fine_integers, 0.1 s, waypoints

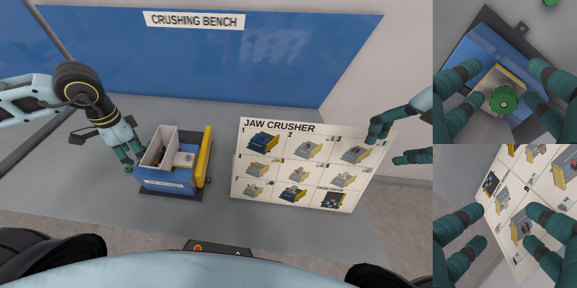R 331 -332 314, 0 -1 -100, 87 49 0, 36, tips 19 -26 131, 19 26 131, -19 26 131, -19 -26 131. L 353 280 182, 1 0 -100, 79 61 1, 40, tips 19 28 131, 19 -28 131, -19 -28 131, -19 28 131. Camera 126 7 549, 60 5 -79, 9 -100 0
33115,-33190,31435,15775,27124,-106,3648,1851,-2625,13084,1857,2643,13105,-1857,2615,13114,-1857,-2639,13106,35328,28013,18169,13913,28117,93,4008,1855,2813,13125,1857,-2815,13102,-1857,-2824,13110,-1857,2817,13087

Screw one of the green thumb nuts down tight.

33124,-33232,31411,15770,27120,-111,3682,1851,-2623,13157,1857,2629,13106,-1857,2642,13120,-1857,-2584,13124,35361,27927,18223,13795,28194,73,4010,1855,2818,13121,1857,-2823,13096,-1857,-2741,13058,-1857,2807,13068
